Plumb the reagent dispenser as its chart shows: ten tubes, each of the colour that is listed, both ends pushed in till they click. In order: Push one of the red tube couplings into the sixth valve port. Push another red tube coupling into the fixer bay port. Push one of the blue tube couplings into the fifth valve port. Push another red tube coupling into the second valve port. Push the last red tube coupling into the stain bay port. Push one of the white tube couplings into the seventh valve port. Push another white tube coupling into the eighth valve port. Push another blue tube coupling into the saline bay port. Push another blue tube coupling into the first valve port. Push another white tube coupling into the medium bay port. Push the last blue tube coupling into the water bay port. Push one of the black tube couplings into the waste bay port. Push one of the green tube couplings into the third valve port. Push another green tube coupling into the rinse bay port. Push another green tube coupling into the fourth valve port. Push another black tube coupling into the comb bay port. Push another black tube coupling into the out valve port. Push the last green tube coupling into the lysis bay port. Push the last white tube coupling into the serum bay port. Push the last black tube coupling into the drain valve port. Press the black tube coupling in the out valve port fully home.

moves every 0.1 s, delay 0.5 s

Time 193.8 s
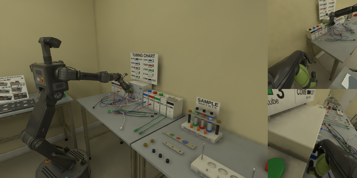C516 R485620642525592530562508422018t517524607i517570608m506543568r490542559l479540554e431562575 L297589710514590459405500469017t517475606i517430608m506457574r490459566l479461560e218553668

R495495493506500502500r500500502
hold
hold
hold
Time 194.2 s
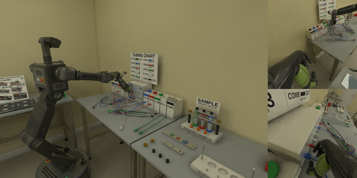C516 R481615638523589539561519423017t517524606i517569608m506543574r490541563l479539559e436561563 L297589710514590459405500469017t517475606i517430608m506457574r490459566l479461560e218553668

hold
R494494503500499500500
R487488509500498500500
R479482518499493499500
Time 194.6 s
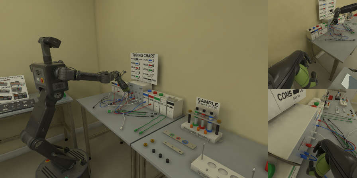C516 R479614636521587545560525424017t517524606i517569608m506543574r490540566l479539560e437560559 L297589710514590459405500469017t517475606i517430608m506457574r490459566l479461560e218553668

R472479524497488498500
R467480527496484497500
R465484527497483496500
R464492527497483496500e495495518
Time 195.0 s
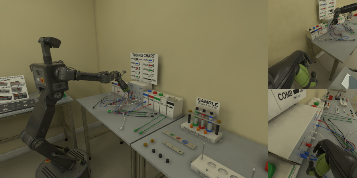C516 R478613637520587546561525425017t517524606i517569608m506543574r490541566l479539560e436560560 L297589710514590459405500469017t517475606i517430608m506457574r490459566l479461560e218553668

R464498528497483496500e494495520
R464503529498483496500
R464508528498483496500
R465511528499483496500
